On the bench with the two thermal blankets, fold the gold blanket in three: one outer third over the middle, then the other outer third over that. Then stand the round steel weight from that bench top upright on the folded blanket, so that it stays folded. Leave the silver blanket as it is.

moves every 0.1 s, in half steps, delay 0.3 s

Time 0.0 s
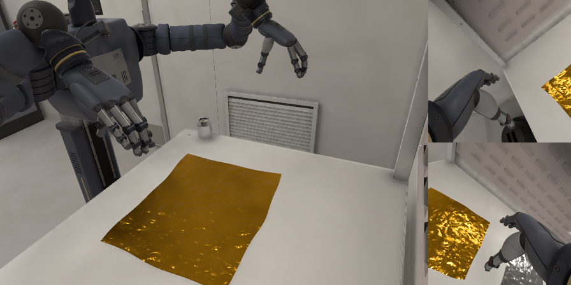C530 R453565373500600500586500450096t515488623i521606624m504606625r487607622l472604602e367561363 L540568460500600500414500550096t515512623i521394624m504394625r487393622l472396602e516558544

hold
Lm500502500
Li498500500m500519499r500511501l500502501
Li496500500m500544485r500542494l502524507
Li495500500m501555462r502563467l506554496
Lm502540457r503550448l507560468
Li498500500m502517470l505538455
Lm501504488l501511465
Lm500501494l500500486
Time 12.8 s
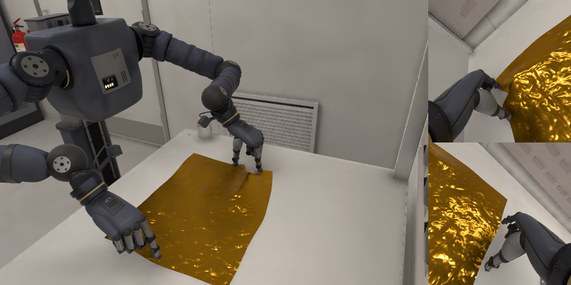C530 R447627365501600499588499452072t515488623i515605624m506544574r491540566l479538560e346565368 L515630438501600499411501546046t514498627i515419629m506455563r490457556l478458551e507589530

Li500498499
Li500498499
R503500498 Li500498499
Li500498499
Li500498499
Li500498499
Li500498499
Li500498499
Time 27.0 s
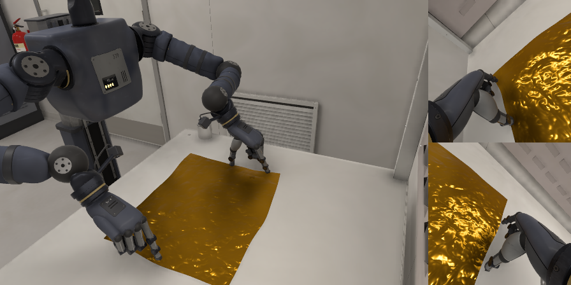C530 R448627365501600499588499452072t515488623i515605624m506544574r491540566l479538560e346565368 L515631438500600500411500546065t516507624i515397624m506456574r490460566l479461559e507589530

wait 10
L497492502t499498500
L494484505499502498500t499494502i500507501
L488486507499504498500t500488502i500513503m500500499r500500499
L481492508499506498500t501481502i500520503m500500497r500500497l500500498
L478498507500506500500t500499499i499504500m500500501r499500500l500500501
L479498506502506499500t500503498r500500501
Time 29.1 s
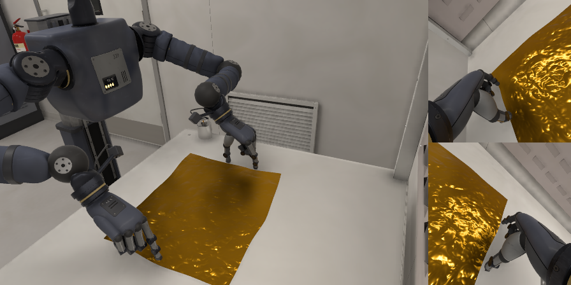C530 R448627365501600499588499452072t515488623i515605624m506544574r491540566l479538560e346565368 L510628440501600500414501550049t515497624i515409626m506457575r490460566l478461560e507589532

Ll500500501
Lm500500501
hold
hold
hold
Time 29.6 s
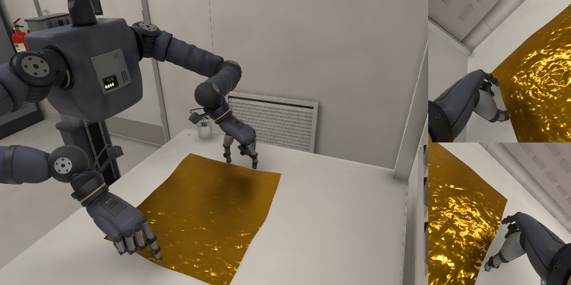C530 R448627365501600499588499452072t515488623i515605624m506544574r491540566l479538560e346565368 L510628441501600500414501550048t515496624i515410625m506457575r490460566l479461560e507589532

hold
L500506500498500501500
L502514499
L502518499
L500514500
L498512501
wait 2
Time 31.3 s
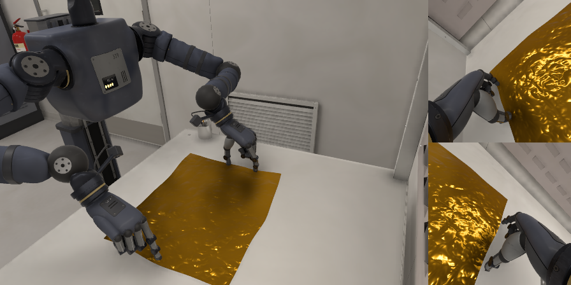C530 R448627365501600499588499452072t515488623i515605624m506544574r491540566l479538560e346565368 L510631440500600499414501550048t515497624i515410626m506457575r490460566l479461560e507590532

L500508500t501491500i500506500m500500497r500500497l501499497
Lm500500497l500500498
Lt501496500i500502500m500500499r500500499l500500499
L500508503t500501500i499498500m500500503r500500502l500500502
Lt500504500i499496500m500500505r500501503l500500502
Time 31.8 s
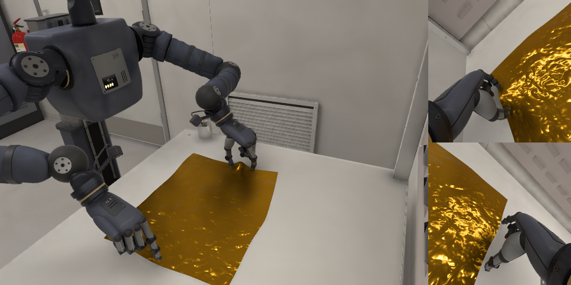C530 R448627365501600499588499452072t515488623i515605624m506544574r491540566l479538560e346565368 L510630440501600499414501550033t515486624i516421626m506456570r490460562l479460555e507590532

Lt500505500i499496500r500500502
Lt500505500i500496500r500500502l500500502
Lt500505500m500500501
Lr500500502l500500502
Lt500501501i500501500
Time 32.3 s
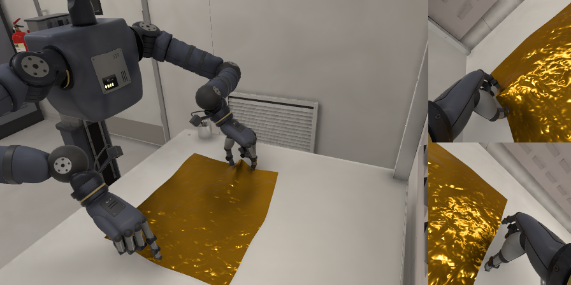C530 R448627365501600499588499452072t515488623i515605624m506544574r491540566l479538560e346565368 L510630440501600499414501550035t515487624i515418625m506456574r490460564l479461557e507590532

Lt501494500i501504500m500500499r500499500
Lt501489500i501509500m500500497r500499498l501500498
Lr500500497
Lt501492499i500507499m500500497r500500497l501500497
Lt501495499m500500497r500500497
Li500502500m500500497r500500497l500500498
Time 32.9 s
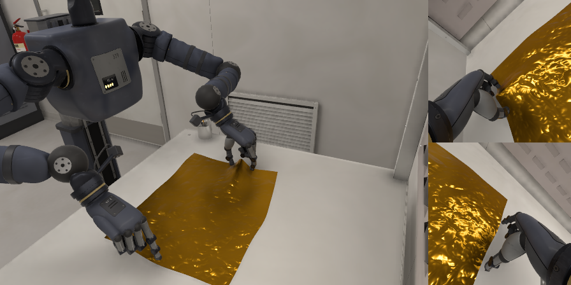C530 R448627365501600499588499452072t515488623i515605624m506544574r491540566l479538560e346565368 L510630440501600499414501550027t515482624i516423625m506456572r490460564l479461558e507590532

Lt500499500m500500497r499499498l500499498
Lt500500501i500500501m500500499r499499500l500499500
Lm500500501l500500501
Lm500500503r500500502l500501502
Lt500499500r500500502
Li500501500m500500502r500500502l500500502
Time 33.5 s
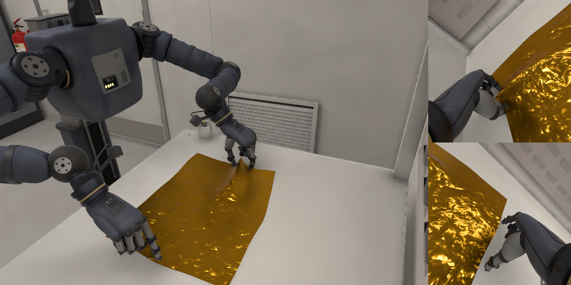C530 R448627365501600499588499452072t515488623i515605624m506544574r491540566l479538560e346565368 L510630440501600499414502550021t515478624i515427625m506456568r490459561l479460555e507590532

Lm500500502r500500502
Ll501500501
hold
Lm500500501
Lr500500501
hold
Ll500500501
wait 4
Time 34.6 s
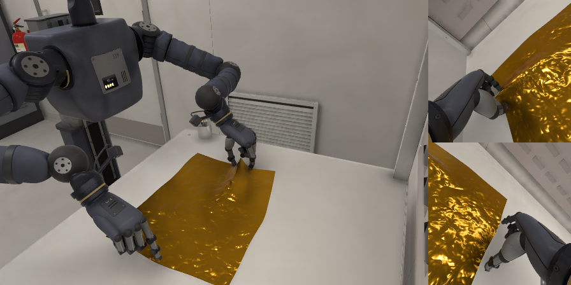C530 R448627365501600499588499452072t515488623i515605624m506544574r491540566l479538560e346565368 L510630440501600499414502550021t515478624i515427626m506457573r490459565l479460559e507590532

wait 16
L500482500
L500464503500502500500t500500501i499500500m500500501
L501458502496512498500t500501501r500500501
L501468504495522497500t500504500i500498500m500500501
L502476506492530496500m500500501
L502486506491536495500t500504500i500498500
L504494505491536495500i500498500
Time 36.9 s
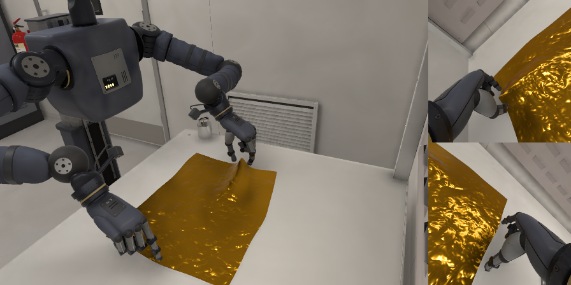C530 R448627365501600499588499452072t515488623i515605624m506544574r491540566l479538560e346565368 L510624440502600497417503555021t515478625i515427626m506457573r490459566l479460559e508587535

L502498506491536495500t500503500i500497500
L503498508491536495500i500498500e503488549
L503498508491536495500t500503500i500498500e502486544
L504500505491536495500e501488540
L504502505489536496500t500503500i500497500
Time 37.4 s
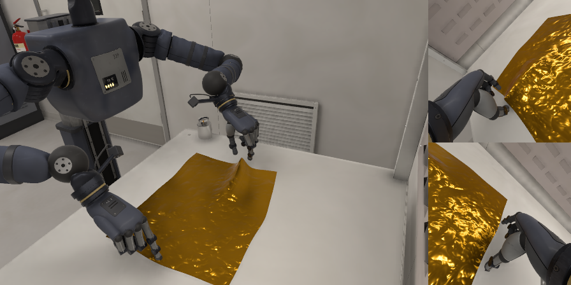C530 R448627365501600499588499452072t515488623i515605624m506544574r491540566l479538560e346565368 L511621441504599488438512578028t515483625i515423626m506457574r490459566l479460559e510585547

L504504505489536496500t500502500
L504504505489536496500t500503500i500497500
L502504503489536496500
L501504502489536496500
L501506502489536496500
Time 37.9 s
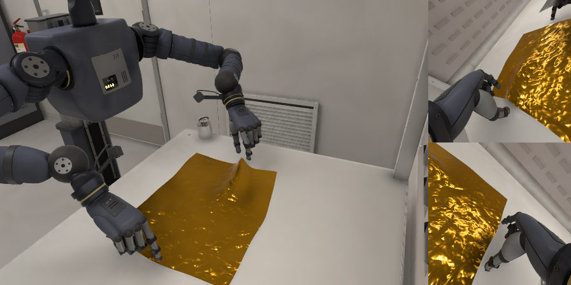C530 R448627365501600499588499452072t515488623i515605624m506544574r491540566l479538560e346566368 L512621442504598479465521591033t515486625i515420626m506457574r490459566l479460559e510583555

L501510502488536497500
L502512499486536498500
L502514496486534498500
L498518494486534501500
L497518492486532501500
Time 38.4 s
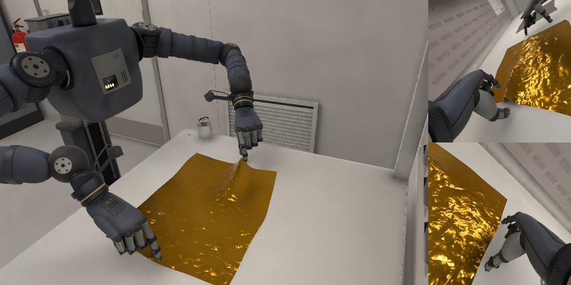C530 R448627365501600499588499452072t515488623i515605624m506544574r491540566l479538560e346566368 L512623442498595468500532595036t515488625i515419626m506457574r490459566l479460559e510579560

L495514494486526501500
L496510495490518500500
L498506497
hold
hold
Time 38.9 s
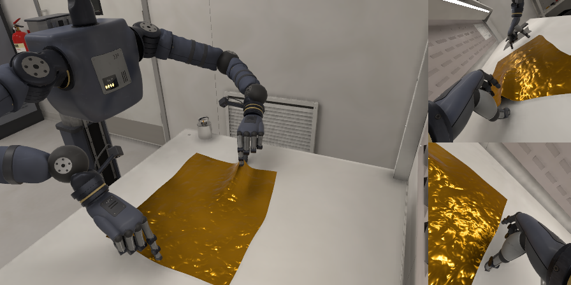C530 R448627365501600499588499452072t515488623i515605624m506544574r491540566l479538560e346566368 L512627440487590458524544587035t515488624i515419626m506457574r490459566l479460559e507588557

L499506498498500501500t500501500
hold
hold
Lt500502500
hold
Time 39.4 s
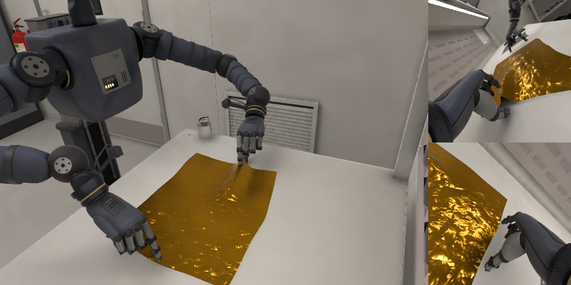C530 R448627365501600499588499452072t515488623i515605624m506544574r491540566l479538560e346566368 L511627440486589457526545585034t515487624i515419626m506457574r490459566l479460559e507589556

hold
hold
Lt500503500
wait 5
Lt500503501
hold
Lt500504501
Lt500504500
hold
hold
hold
hold
Lt500504500
hold
hold
hold
Lt500505500
hold
hold
hold
L495504491e502496493
L491504482499502498500e503496485
L487504474
L487504474t500501500
L487504474
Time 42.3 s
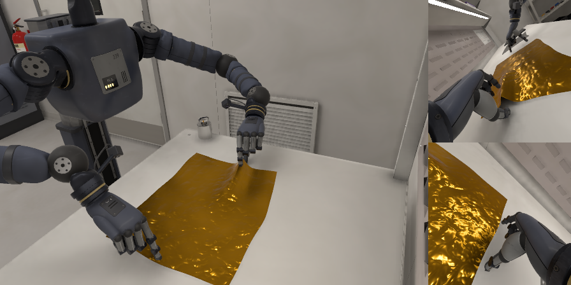C530 R448627365501600499588499452072t515488623i515605624m506544574r491540566l479538560e346565368 L511626439486589457526545585038t515491624i515419626m506457574r490459566l479460559e507588555

L487504474t500499500
L487504477
L488504479t500497500i500503500
L490500487t500495500
L496494498i500505500
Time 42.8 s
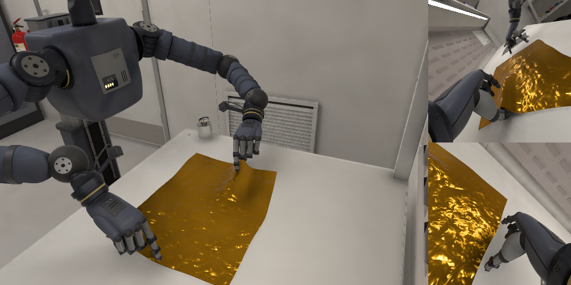C530 R448627365501600499588499452072t515488623i515605624m506544574r491540566l479538560e346565368 L508626433486589456527546585038t515491624i515419626m506457574r490459566l479460559e508589550

L501490504t500496500
L504488505t500496500i500505500
L510488500t500496500i500504500
L518488496t500496500i500505500
L521490494t500496500i500504500
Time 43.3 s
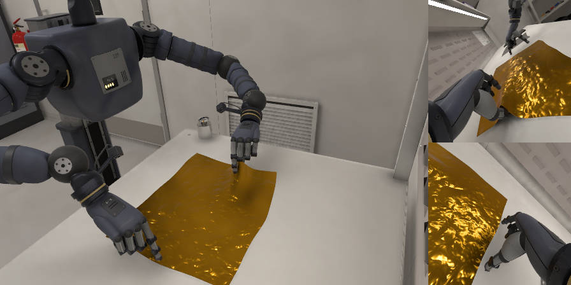C530 R448627365501600499588499452072t515488623i515605624m506544574r491540566l479538560e346565368 L507625431486589456527546585030t515485624i515424626m506457574r490459566l479460559e508588549

L521490494t500496500i500506500
L522494493t500496500
L521500494t500492500i500506500
L521504494t500496499i500505499
L523504494t501487497i502514496m500500498r500500498l500500498
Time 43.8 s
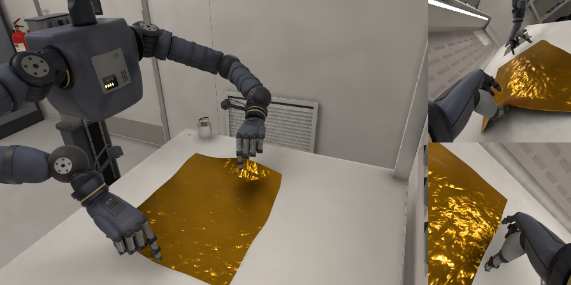C530 R448627365501600499588499452072t515488623i515605624m506544574r491540566l479538560e346565368 L512622429486589456527546585020t515479624i515431626m506457574r490459566l479460559e509587546

L523502494t500496500i500504500m500499500r500501500l500501501
L519502495t500495501m500500501r500500501
L512504498t499496502i499499502
L507504502t499497500i500503500
L501502504t500495500i501505500
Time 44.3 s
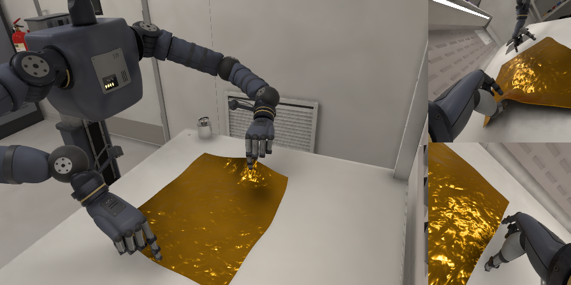C530 R448627365501600499588499452072t515488623i515605624m506544574r491540566l479538560e346565368 L518623428486589456527546585005t516469623i516441624m506456573r490460565l478461559e508588543

L501502504t500494500i501505500
Lt500495500i501505500
Lt500495500i501505500
Lt500495500i501505499
Lt500493499i501507498
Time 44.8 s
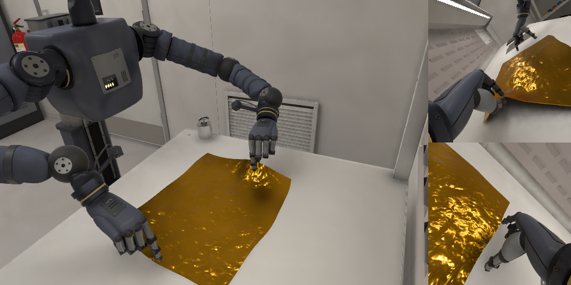C530 R448627365501600499588499452072t515488623i515605624m506544574r491540566l479538560e346565368 L519624428486589456527546585000t515462625i516445626m506457575r490460566l478461560e508589543

Lt500492499
Lt501488496i502513496m500500499r500500499l501499499
Lt502475489i504526489m500500497r500500497l501500497
Lt504463480i507538479l501500497
Lt504461479i507537478m500500497r500500497l501500497
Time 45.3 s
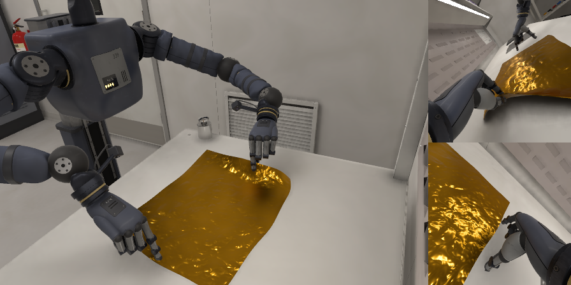C530 R448627365501600499588499452072t515488623i515605624m506544574r491540566l479538560e346565368 L519624428486589456527546585000t515460626i517445627m506457574r490460566l478461560e508589543

Lm500500497r500500497l501500497
Lm500500497r500500497
Li508537479m500500497r500500497l500500498
Lm500500497r500500497l500500498
Lm500500497l500499498
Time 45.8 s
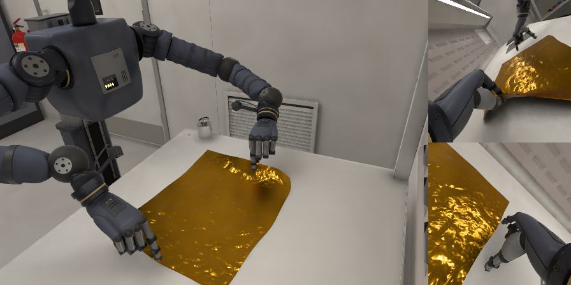C530 R448627365501600499588499452072t515488623i515605624m506544574r491540566l479538560e346565368 L519624428486589456527546585000t515461625i516447626m506457570r490460562l479461556e508589543

Lm500500497r500499497l500499498
Lm500500497
Lm500499498l500499499
Lr499499499
Lm500499499l500499499
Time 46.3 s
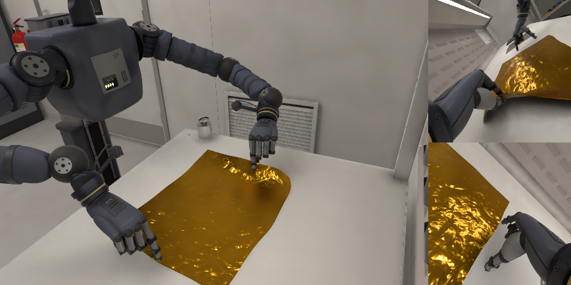C530 R448627365501600499588499452072t515488623i515605624m506544574r491540566l479538560e346565368 L519624428486589456527546585000t515461625i516447626m506457565r490459558l479460552e508589543

Lm500499499r500499499l500499499
Lr500498499
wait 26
R500502500t500504501i500497501
R501504502500502500500
R502506503500506500500t500504501i500494502
R507506505500510500500t500505501i500493502l500501499
R508504507500512500500t500502500i500497500
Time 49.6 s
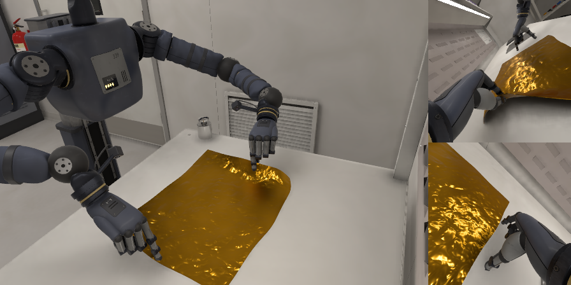C530 R448628365501600499588499452067t515491624i515603624m506544574r491540566l479538560e346566368 L519624428486589456527546585000t515461625i516447626m506455563r490457556l478458551e508589543

R509502508500516500500t500506501i500496501
R509500508500516500500t500516502i500486502m500500497r500500498l500500498
R509500505500516500500t500504500i500496500m500500499r499500500l500499500
R508500504500514500500t500500499i500501499m500500501l500500501
R507500505500510500500t500497498i500505498
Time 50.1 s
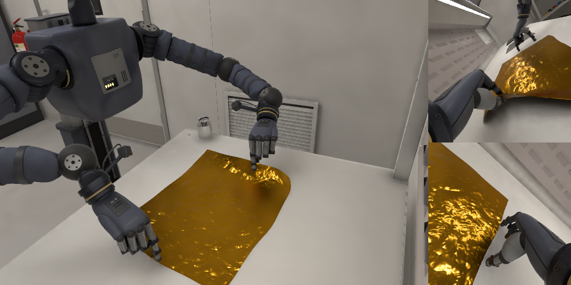C530 R450629366501600500581499442054t515500625i515593627m506544574r491540565l479539559e350570368 L519624428486589456527546585000t515461625i516447626m506455563r490457556l478458551e508589543

R502500503500506500500t500501499i500500499m500500501r500500501
Ri500497500
Rt500507501i500495501m500500499r501500500l500500499
R501508502t500501500i500500499m500500499l501500500
R501512502t500505500i500497500
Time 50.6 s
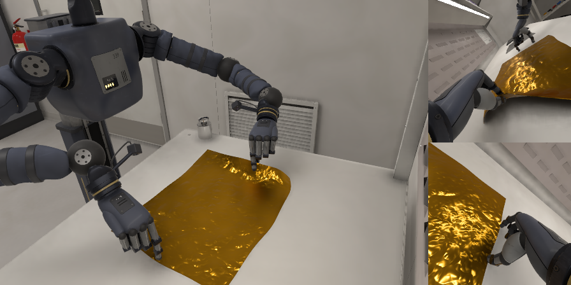C530 R451629367501600500576499435050t515502624i515592626m506543574r490540566l479539560e352572368 L519624428486589456527546585000t515461625i516447626m506455563r490457556l478458551e508589543

R500510500t500498500i500501500m500500501
R499506498i500501500r499500500
hold
R498504501t499497500
hold
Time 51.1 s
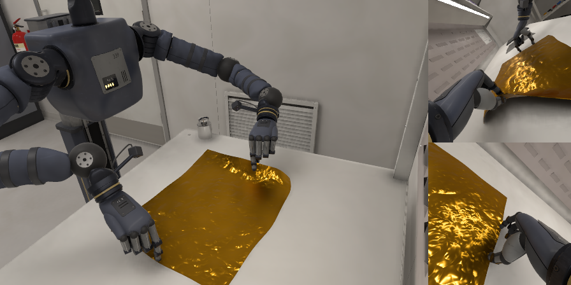C530 R451630367501600500576499435046t516505625i515590626m506543574r490540566l479539560e352573368 L519624428486589456527546585000t515461625i516447626m506455563r490457556l478458551e508589543

R500506500
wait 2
Rt500499499 L499500496e503494500
R497506500 L498498494t504467484i507532483m500500501r500501501l500500501
L501496492t502485493i503514493m500501505r500501502l501502503
L500496490t500497498i500502498m500502510r500502505l501502505
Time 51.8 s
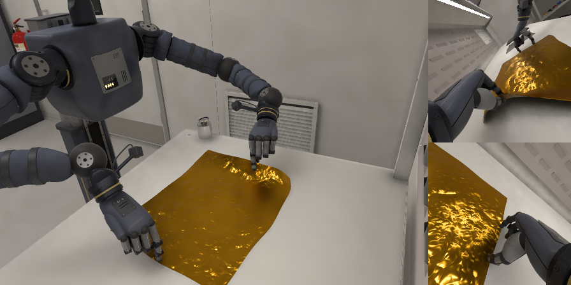C530 R451631367501600500576499435049t515503624i515591625m506544575r490540566l479539560e353573368 L519624428486589456527546585000t515461625i516447626m506455563r490457556l478458551e508589543

L504496486t500509499i499489499m500501509r500502508l501502507
Ri500499500 L510496484t500512499i498489499m500500506
Rt500499501 L519498479i499489500r500501504
R499506498 L527500476t499504500i499497500r500500502l500500502
L530500474t500500501
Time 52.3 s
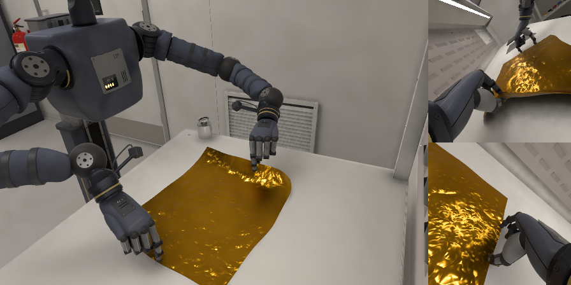C530 R451631367501600500576499435049t515503624i515591625m506544575r490540566l479539560e353573368 L519623426486589456527546585000t515464624i516442625m506457573r490460563l479461557e509588541

L532498472
L529500475t500499500
L524500479t500498500i500502501
R498506501t499500500 L517502486t500493498i501504499l500500499
L511502491t500497500i500502500l501500500
